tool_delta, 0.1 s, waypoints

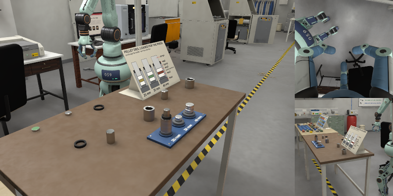R -411 356 1534, 1 100 0, -87 0 -50, 46, tips 0 -31 132, 27 15 132, -27 15 132. Base. Camera 511, 0 39 92, 100 0 0

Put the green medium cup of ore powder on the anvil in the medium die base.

R500499500499500499500t500500500i500500500m500500500 B538483556
